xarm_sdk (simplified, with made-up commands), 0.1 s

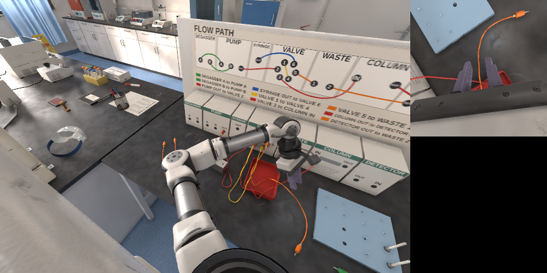R 681 -88 118, -17 -47 -87, -94 34 0, 26. Base. Head 30 44. Camera 241 41 659, 62 36 -69, 50 -87 0
arm.set_servo_cartesian([681.4, -88.2, 118.0, -179.8, -29.9, -110.1])
arm.set_gripper_position(201)
base.move(0.0, 0.0, 0.0)
head.move(29.9, 44.0)

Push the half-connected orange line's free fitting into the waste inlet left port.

arm.set_servo_cartesian([665.1, -98.6, 118.0, -180.1, -30.3, -120.0])
base.move(0.2, 0.0, 0.0)
